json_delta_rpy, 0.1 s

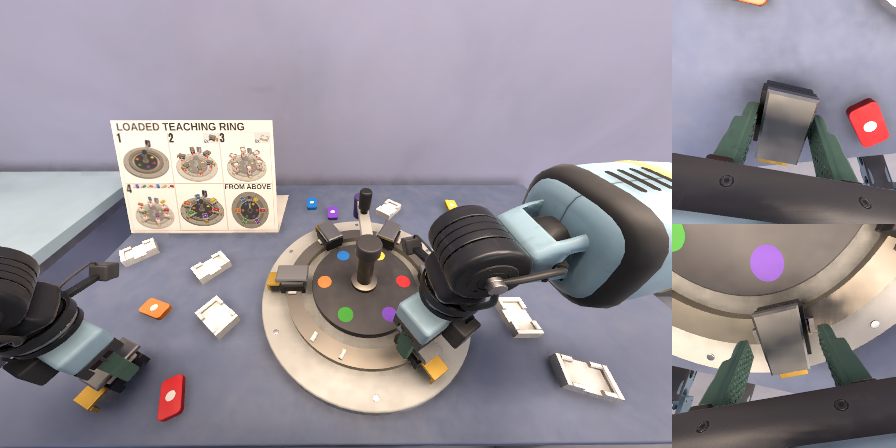R 366 -136 72, 0 0 -100, 51 -86 0, 62. L 334 352 45, 0 0 -100, -34 -94 0, 47. Base. Head 0 41. Camera 215 0 448, 75 0 -66, 0 -100 0

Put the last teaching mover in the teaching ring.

{"right": {"position": {"x": -1.9, "y": -13.3, "z": 10.7}, "rotation": {"roll": 0.0, "pitch": 0.0, "yaw": 2.5}, "grip": 0.66}, "left": {"position": {"x": 1.8, "y": -18.6, "z": 8.8}, "rotation": {"roll": 0.0, "pitch": -0.1, "yaw": -1.0}, "grip": 0.35}}
